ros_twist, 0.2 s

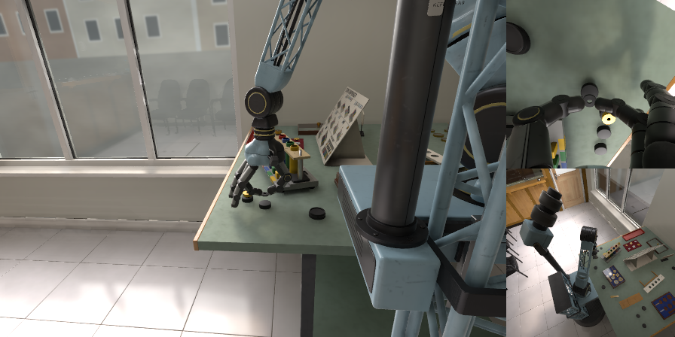R 361 414 46, -1 3 -100, -31 95 3, 15, tips 0 -22 158, 30 95 176, 0 17 160, -30 95 176. Base. Camera -404 338 441, 92 13 -38, 12 -99 -5

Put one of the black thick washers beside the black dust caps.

twist: {linear: {x: -0.001, y: -0.001, z: -0.063}, angular: {x: 0.00, y: 0.00, z: 0.00}}
gripper: {position: 0.000}
thumb: {thumb_x: 0.000, thumb_y: 0.000, thumb_z: 0.000}
index: {index_x: 0.000, index_y: 0.000, index_z: 0.000}
middle: {middle_x: 0.000, middle_y: 0.000, middle_z: 0.000}
ring: {ring_x: 0.000, ring_y: 0.000, ring_z: 0.000}
cmd_vel: {linear: {x: 0.000, y: 0.000}, angular: {z: 0.00}}
